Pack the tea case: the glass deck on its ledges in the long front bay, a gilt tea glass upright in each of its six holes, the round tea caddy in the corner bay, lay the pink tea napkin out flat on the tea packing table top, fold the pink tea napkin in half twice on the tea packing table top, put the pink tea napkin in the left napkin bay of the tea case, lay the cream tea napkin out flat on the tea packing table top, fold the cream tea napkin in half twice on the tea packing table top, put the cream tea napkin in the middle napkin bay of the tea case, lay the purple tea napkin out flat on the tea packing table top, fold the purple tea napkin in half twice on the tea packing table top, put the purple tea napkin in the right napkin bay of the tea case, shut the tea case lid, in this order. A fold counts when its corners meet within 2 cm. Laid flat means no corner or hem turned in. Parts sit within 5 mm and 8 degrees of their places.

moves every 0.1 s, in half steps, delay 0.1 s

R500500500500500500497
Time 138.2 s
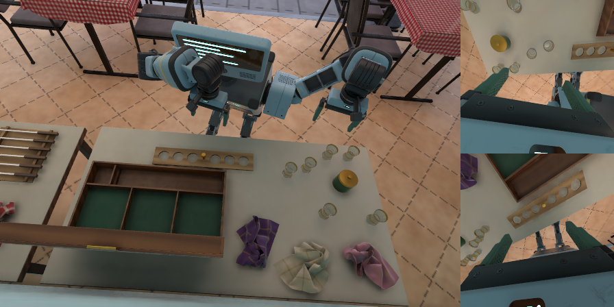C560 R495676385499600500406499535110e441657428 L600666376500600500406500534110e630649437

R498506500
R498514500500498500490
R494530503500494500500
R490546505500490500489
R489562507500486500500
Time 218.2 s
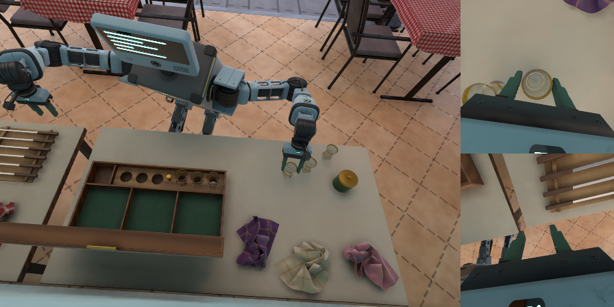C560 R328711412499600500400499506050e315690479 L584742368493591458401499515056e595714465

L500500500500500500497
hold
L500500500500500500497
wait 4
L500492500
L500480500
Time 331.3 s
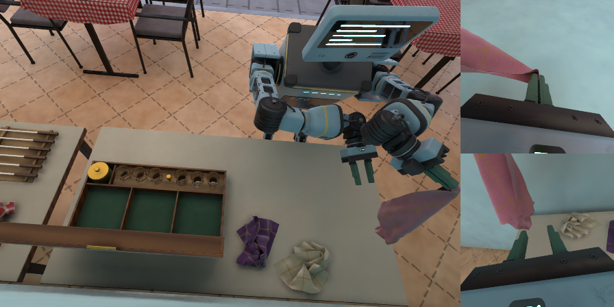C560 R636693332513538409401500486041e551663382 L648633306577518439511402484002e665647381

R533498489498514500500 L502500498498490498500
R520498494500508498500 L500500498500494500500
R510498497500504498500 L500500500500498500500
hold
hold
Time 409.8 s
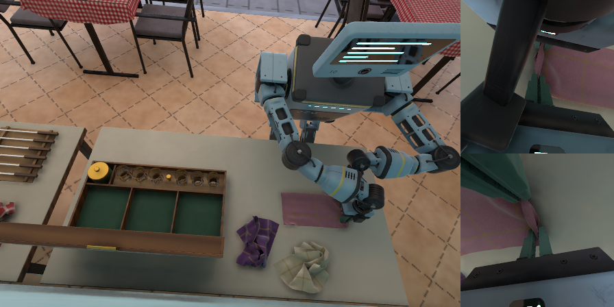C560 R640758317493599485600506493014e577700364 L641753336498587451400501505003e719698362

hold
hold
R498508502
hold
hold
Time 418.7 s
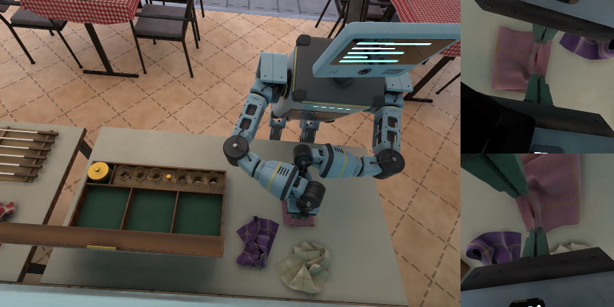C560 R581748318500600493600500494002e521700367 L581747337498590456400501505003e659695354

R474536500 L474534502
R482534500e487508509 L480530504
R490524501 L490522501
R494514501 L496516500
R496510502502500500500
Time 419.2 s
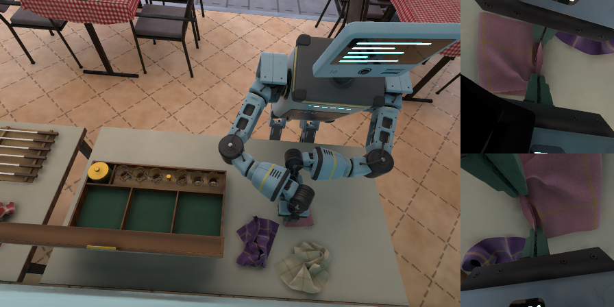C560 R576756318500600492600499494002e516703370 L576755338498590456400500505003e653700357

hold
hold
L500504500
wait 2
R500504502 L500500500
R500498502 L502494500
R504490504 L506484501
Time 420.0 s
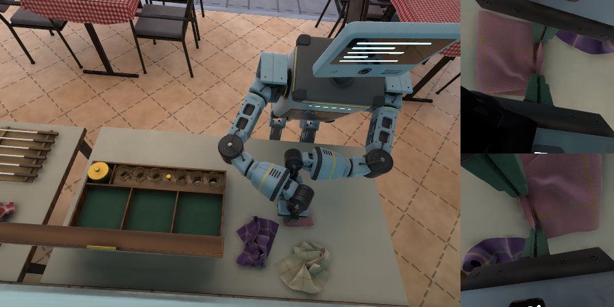C560 R576755318501600493600499494002e516703370 L576755338498590456400500506003e653700357

R510480505 L510476503e509480493
R516468505 L516470503
R520466502 L520468504
R524470502 L524470502
R528472500 L528472500
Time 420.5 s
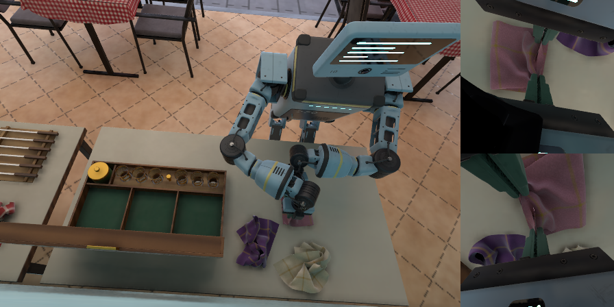C560 R580748319500600493600499494002e519700368 L580747339498590456400500506003e658696355

R530474497 L530476499
R528478498 L530478497
R524484500 L524484498
R520488500 L518490500
R510502499 L508504501
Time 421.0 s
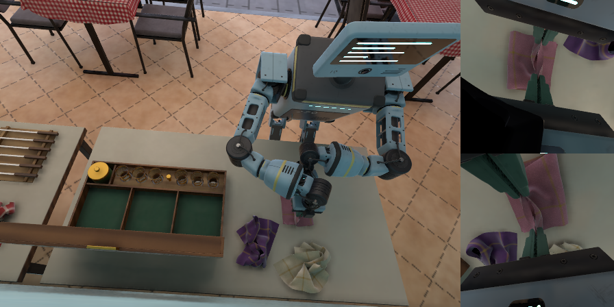C560 R588743319500600493600499494002e525698365 L587742338498590456400500506003e665693353

R498516500 L498516502
R486526501 L488528503
R480532502 L482532504
R478536504 L480534504e478512506
R482536504 L482536502e480512506
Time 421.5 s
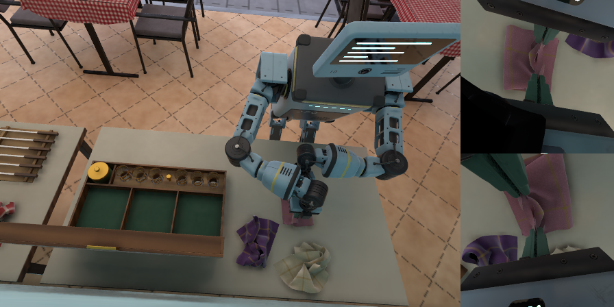C560 R584750319500600493600499494002e522701367 L584749339498590456400501505003e662697354

R488532501 L484532501
R492528501 L490528503
R496520500 L494520503
R498512500 L496512502
hold
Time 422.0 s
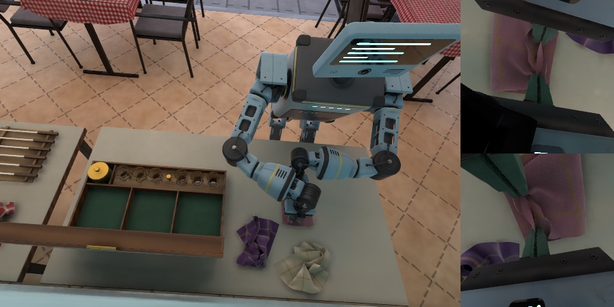C560 R582756319501600493600499494002e520704368 L582755339498590456400500505003e659700355

hold
hold
R500500502 L500496500
R500494502 L502492500
R500484502 L502482500
R502474500 L504474500
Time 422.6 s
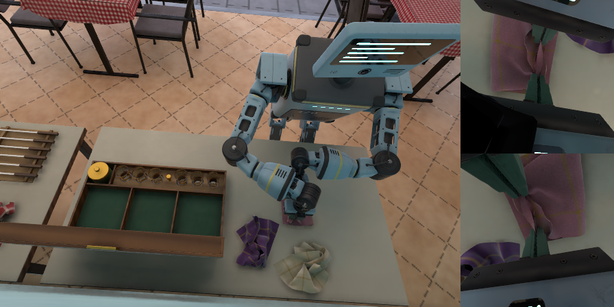C560 R582755320500600493600499494002e520704368 L582754339498590456400500505003e659700355

R504466500 L506468501
R508462499 L510466501
R510462499e507476491 L514466501
R514466497e509476491 L516468503
R518468496 L520470502
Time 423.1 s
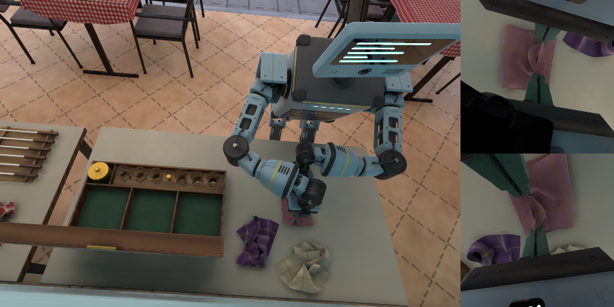C560 R585745320500600493600499494002e522698366 L585744340498590456400500506003e662695354

R522472496 L524472502e523478492
R524470498 L526474502
R526470498 L526472502
R526468498 L528472502
R526468496 L528472502
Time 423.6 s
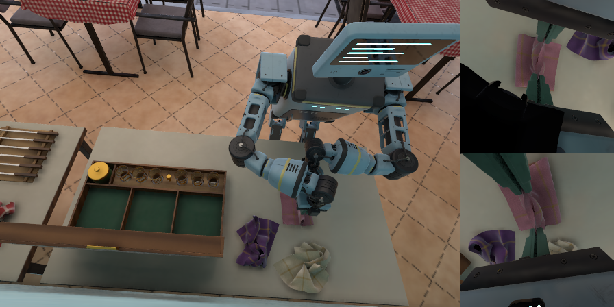C560 R591736319500600494600499494002e527695363 L592736340498590456400500505003e669690352

R526470496 L528474502
R526470496 L526474502
R526470498 L526476502
R528472498 L526480502
R530478497 L528484502
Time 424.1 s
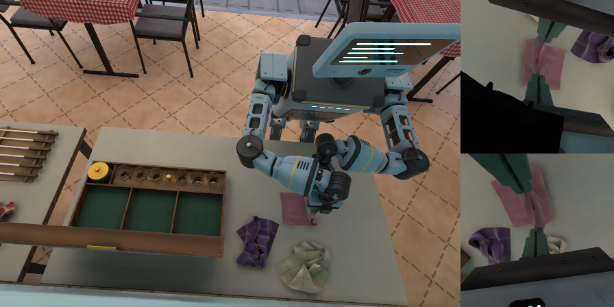C560 R598729319500600494600499494002e533691361 L599730340498590456400500506003e675688351

R530486497 L530492503
R530496497 L530502503
R532506497 L532510503
R534512495 L534516503e536504501
R536514495 L534520503
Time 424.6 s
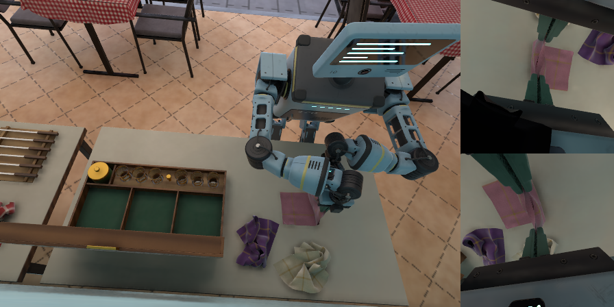C560 R606728319500600494600499494002e540690360 L607729340498589455400500505003e683687351

R532514495 L530518503
R528512496 L526516504
R518508494 L518514502
R512506495 L510510503
hold
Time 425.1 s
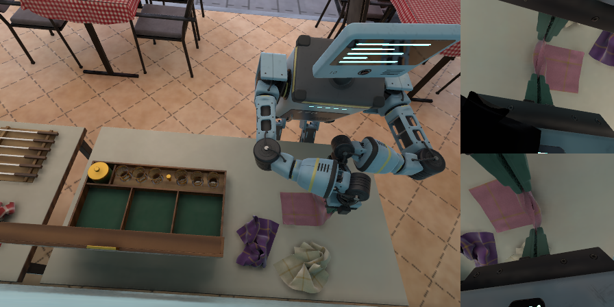C560 R614731319500600494600499494002e548691359 L615732340498589455400500505003e691689352

L500504504
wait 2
R496500496500500498500 L496504504504500498500
R490500497500500496500 L492504503504500496500
R482500498497500494500e470500505 L484504503501500494500
R476502498497500490500 L478504504501500492500
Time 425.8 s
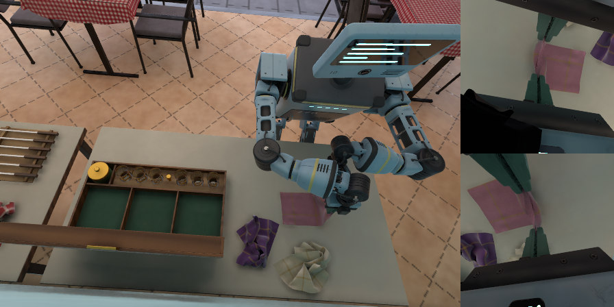C560 R613732319502600494600498494002e547692359 L614733340499590456400502505003e690689352

R470504499499500488500 L472508504501500490500e455480496
R468510499499502488500 L470514505501500488500e451470496
R468514499499502486500 L470516505501500490500e452480500
R470516497499500486500 L472518504501500492500
R472520496499500486500 L474522502501500494500
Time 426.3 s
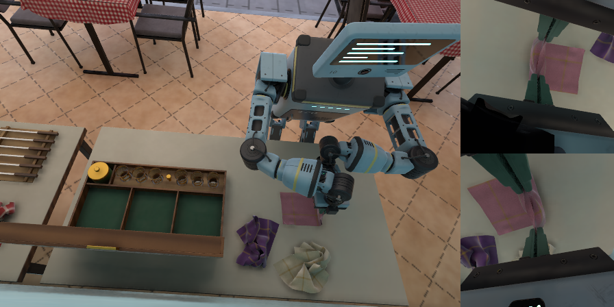C560 R605734319513599493599486494002e533696362 L607735340508589455401511505003e677684351

R472524498499500486500 L474524504501500494500
R472524498497500486500 L474524504499500494500
R472524500497500486500 L474524506499500494500
R474522500499500486500 L476524506501500494500
R474522500499500486500 L476526504501500492500
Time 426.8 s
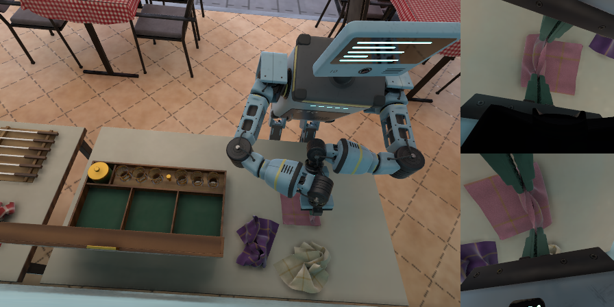C560 R598740320526596492596474495002e522703368 L600741341513588455402517505003e667687352

R472524500499502488500 L474526504501500492500
R472524498499502486500 L474524504501500494500
R472524498499500486500 L474522504499502494500
R470524501499500486500 L474522504499502494500
R470522501497500488500 L474522504501500494500
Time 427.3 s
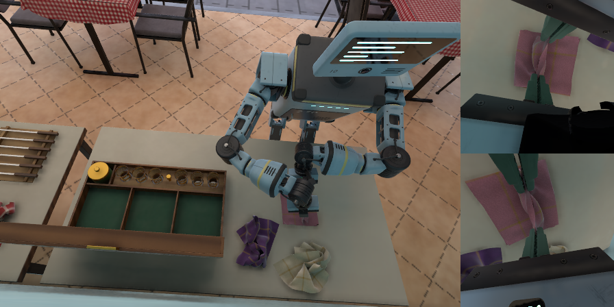C560 R591747320537592492592462494002e512709374 L593747341519587455403524505003e658690354

R470522499497500490500 L474522504
R470522499 L474522504500500498500
R470520501 L474520504
R472518500 L476518504e475504508
R476516498 L478516504
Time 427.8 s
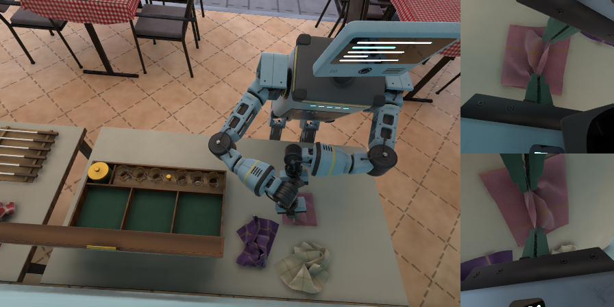C560 R585752321542590491590457495002e507712379 L587752341521587455404526505003e651693357

R482512498 L484512503
R488506497 L490508505502500500500
R492504499
hold
hold
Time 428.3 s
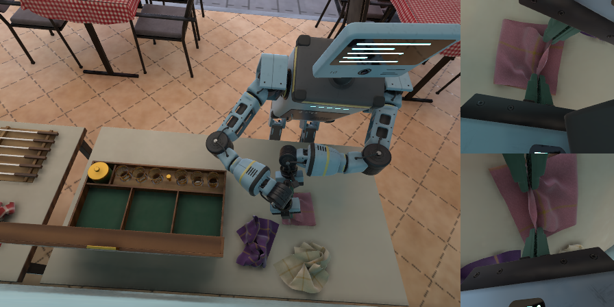C560 R581755321542590491590457495002e505713381 L584754342521587455404526505004e648693358

R498500496 L498504502
R500500500500500500500 L500500500500500500500
hold
hold
hold
R500500500 L500500500
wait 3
R500500500500500500514 L500500500500500500507
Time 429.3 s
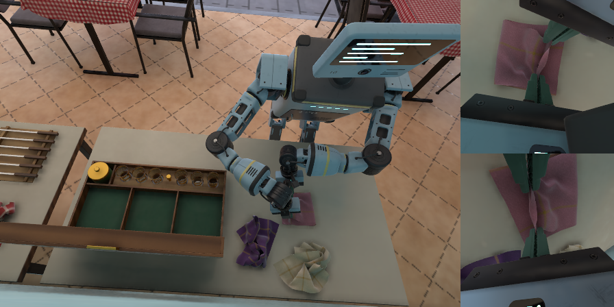C560 R581755321542590491590457495002e505713381 L584754341521586454404526505004e648693358

R500500500500500500509
hold
R500500500500500500497
R500500500500500500494
hold
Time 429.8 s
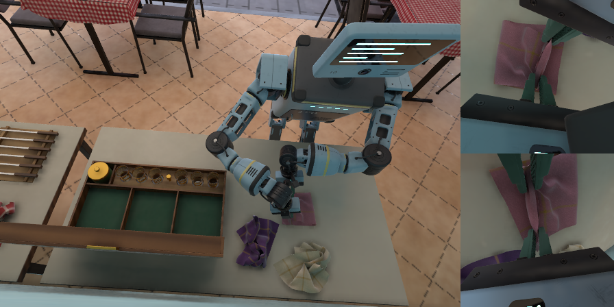C560 R581754321542590491590457495003e505713381 L584754341521586454404526505011e648693358

R500500500500500500508
hold
hold
hold
hold
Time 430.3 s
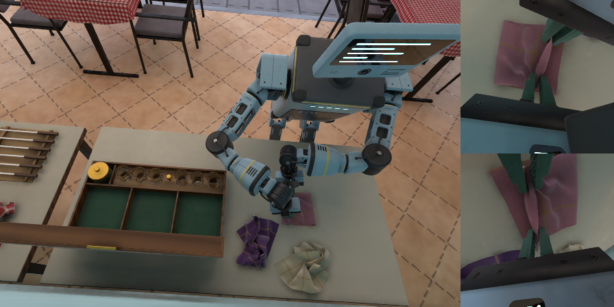C560 R581754321542590491590457495011e505713381 L584754341521586454404526505011e648693358

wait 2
R498502500500500502500 L496502502500500502500
R494502499500500504500 L492506503500500504500
R490502497501500510500 L488506503503500510500
R486504499502500520500 L482504502501500516500
R484504501502500524500 L478502502501500516500
R480504502500500524500 L476502502501500514500
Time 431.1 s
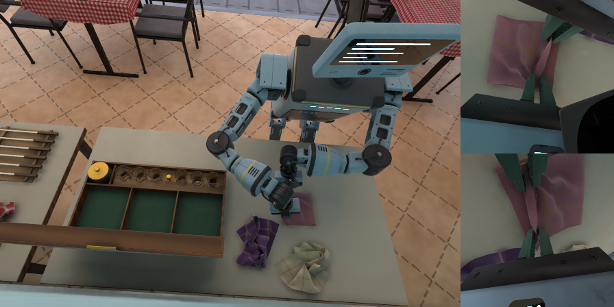C560 R578755321532594492594467495011e507711379 L581755342514588455402518505011e649695358

R476502500500500520500 L474502502501500512500
R474502500501500514500 L472500502501500508500
R474500500501500512500 L472498502501500508500
R474498502501500512500 L474496504501500508500
R482490502501500510500 L484488503501500506500
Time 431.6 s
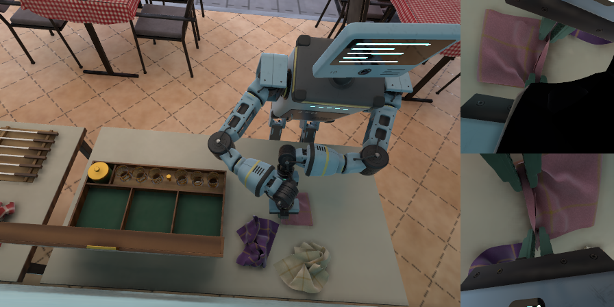C560 R571756321517598492598483494011e506708378 L573755343505590456400508505011e646696359

R488482501501500508500 L490480505501500506500
R494476501501500506500 L494476504499500508500
R496474500501500506500 L496474504499500508500e507484493
R498474500501500506500 L501474506e509480493
R500474500501500506500 L503476510502500504500
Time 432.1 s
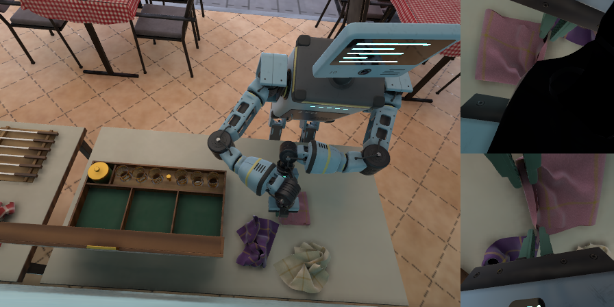C560 R569750321510599493599490494011e507705376 L571749344500590456400502505011e648693358

R504474502501500506500 L507476509
R510476503 L513478507
R516478503500500504500 L519480506
R518480500500500504500 L519480506
R518480500500500504500 L518480504
